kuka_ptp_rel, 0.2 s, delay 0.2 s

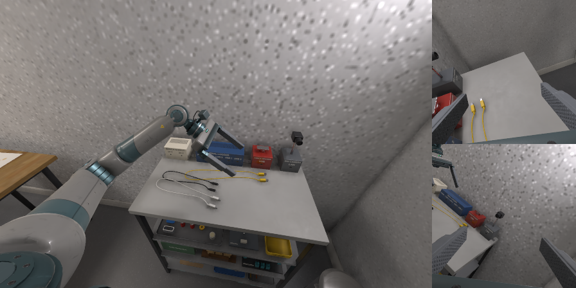R joints -4 37 75 144 -72 88 -28, 360 -417 361, 85 50 -17, 52 -76 38, 128. L joints 53 44 -39 111 -81 73 -40, 585 108 226, 9 -80 -59, -99 -2 -13, 128. Torso joints 736. Base. Head 20 36. Camera 136 28 626, 76 27 -59, 33 -94 0

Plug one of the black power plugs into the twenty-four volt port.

L: PTP_REL {A1 4.32, A2 3.76, A3 -6.10, A4 -3.69, A5 5.71, A6 -1.34, A7 -4.17}
